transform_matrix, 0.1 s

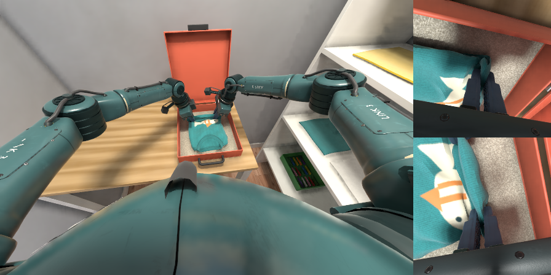R 603 -119 45, 16 29 -94, 99 -5 16, 8. L 604 -3 43, 16 -26 -95, 99 4 15, 7. Base. Camera 103 -10 539, 60 -8 -80, -13 -99 0
right matrix: -0.001 0.986 0.164 0.603 0.956 -0.048 0.290 -0.119 0.294 0.157 -0.943 0.045; gripper: 0.008
left matrix: 0.003 0.987 0.158 0.604 0.965 0.038 -0.259 -0.003 -0.261 0.154 -0.953 0.043; gripper: 0.007
base: 0.000 0.000 0.000

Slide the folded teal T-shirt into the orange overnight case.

right matrix: 0.003 0.978 0.210 0.609 0.957 -0.064 0.282 -0.119 0.289 0.200 -0.936 0.039; gripper: 0.006
left matrix: 0.006 0.979 0.203 0.611 0.966 0.046 -0.254 -0.004 -0.258 0.197 -0.946 0.039; gripper: 0.005
